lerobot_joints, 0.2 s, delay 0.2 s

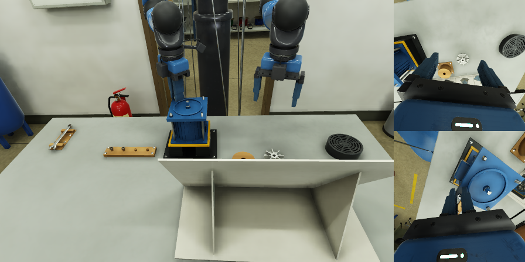R joints -16 0 105 0 -105 69, 418 -116 164, 0 0 -100, 79 61 0, 15. L joints -7 5 101 0 -105 -13, 460 171 169, 0 0 -100, 34 94 0, 94. Torso joints 840. Camera 1042 -4 525, -78 -7 -63, -5 100 -6
{"right_j1.pos": -16.4, "right_j2.pos": -0.1, "right_j3.pos": 105.1, "right_j4.pos": 0.0, "right_j5.pos": -105.0, "right_j6.pos": 68.8, "right_grip.pos": 16, "left_j1.pos": -6.7, "left_j2.pos": 4.6, "left_j3.pos": 100.5, "left_j4.pos": 0.1, "left_j5.pos": -105.1, "left_j6.pos": -13.0, "left_grip.pos": 100, "t1.pos": 840.1}

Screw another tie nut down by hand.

{"right_j1.pos": -16.2, "right_j2.pos": -0.1, "right_j3.pos": 106.4, "right_j4.pos": 0.0, "right_j5.pos": -106.3, "right_j6.pos": 65.1, "right_grip.pos": 16, "left_j1.pos": -6.7, "left_j2.pos": 4.6, "left_j3.pos": 100.5, "left_j4.pos": 0.1, "left_j5.pos": -105.1, "left_j6.pos": -13.0, "left_grip.pos": 100, "t1.pos": 840.1}
